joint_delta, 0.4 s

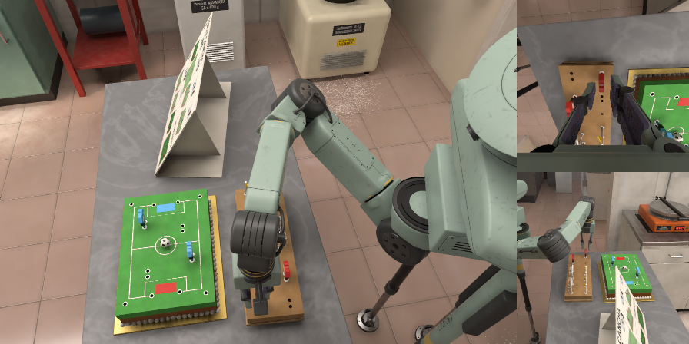R joints 37 113 -67 122 -58 96 -16, 527 186 116, 0 0 -100, 96 29 0, 24. Torso joints 615. Base. Camera 461 481 907, 12 -60 -79, -98 -20 0

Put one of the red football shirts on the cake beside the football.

R501483469529471474510496 B500500500
